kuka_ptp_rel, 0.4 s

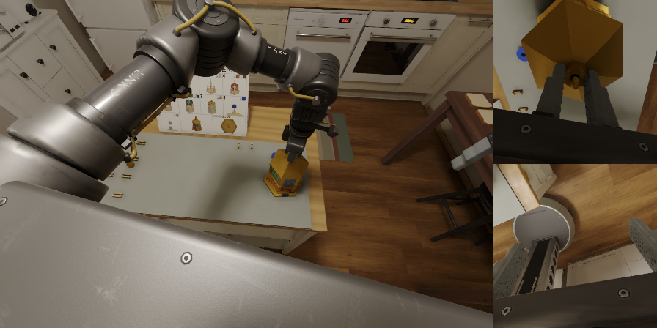R joints -26 135 30 127 -60 28 157, 404 -378 433, 0 0 -100, 0 -100 0, 110. L joints 95 -8 -114 79 -67 9 -98, 502 -35 204, -1 0 -100, -99 12 1, 22. Torso joints 871. Base. Head 15 59. Camera 116 17 750, 49 13 -86, 26 -97 0

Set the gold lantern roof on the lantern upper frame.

L: PTP_REL {A1 -0.31, A2 0.04, A3 -0.24, A4 -0.14, A5 0.22, A6 -0.20, A7 -0.16}
L: GRIP(1.0)
